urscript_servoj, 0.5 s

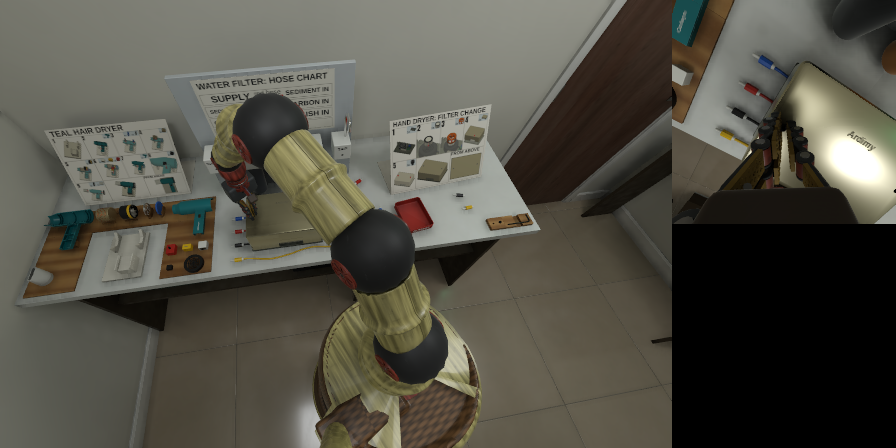R joints -10 33 31 75 1 41 -2, 672 117 127, 0 1 -100, 20 -98 -1, 6. Torso joints 411. Head -32 59. Camera 38 159 987, 44 -27 -86, -52 -85 0
servoj([-0.1757, 0.5749, 0.5414, 1.3031, 0.0101, 0.7142, -0.0289])
rq_move(244)
set_torso([0.411])
set_head([-0.5511, 1.0284])

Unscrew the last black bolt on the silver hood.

servoj([-0.1781, 0.5787, 0.5388, 1.2983, -0.0018, 0.7215, -1.1254])
rq_move(255)
